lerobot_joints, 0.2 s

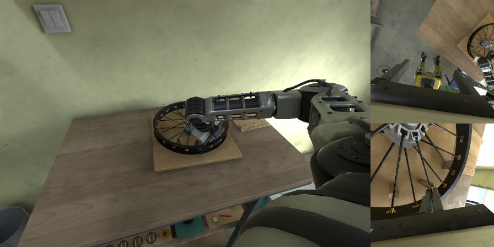R joints 56 68 -75 111 47 -102 41, 382 -431 78, 1 -55 -83, 3 -83 55, 5. L joints 135 12 -91 64 -52 115 -119, 401 48 510, 0 0 -100, 0 -100 0, 110. Torso joints 486. Base. Head -39 39. Camera 107 -54 510, 60 -49 -63, -63 -77 0
{"right_j1.pos": 55.9, "right_j2.pos": 68.5, "right_j3.pos": -74.6, "right_j4.pos": 111.0, "right_j5.pos": 47.4, "right_j6.pos": -101.5, "right_j7.pos": 40.5, "right_grip.pos": 4, "left_j1.pos": 134.7, "left_j2.pos": 11.7, "left_j3.pos": -91.1, "left_j4.pos": 64.0, "left_j5.pos": -51.8, "left_j6.pos": 114.7, "left_j7.pos": -119.5, "left_grip.pos": 100, "t1.pos": 485.6, "forward.pos": 0.0, "left.pos": 0.0, "turn_left.pos": 0.0, "pan.pos": -39.3, "tilt.pos": 39.0}

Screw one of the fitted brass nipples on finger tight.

{"right_j1.pos": 55.5, "right_j2.pos": 73.5, "right_j3.pos": -70.4, "right_j4.pos": 108.3, "right_j5.pos": 60.0, "right_j6.pos": -92.4, "right_j7.pos": 31.0, "right_grip.pos": 0, "left_j1.pos": 134.7, "left_j2.pos": 11.7, "left_j3.pos": -91.1, "left_j4.pos": 63.9, "left_j5.pos": -51.8, "left_j6.pos": 114.7, "left_j7.pos": -119.5, "left_grip.pos": 100, "t1.pos": 485.3, "forward.pos": 0.0, "left.pos": 0.0, "turn_left.pos": 0.0, "pan.pos": -39.2, "tilt.pos": 39.0}
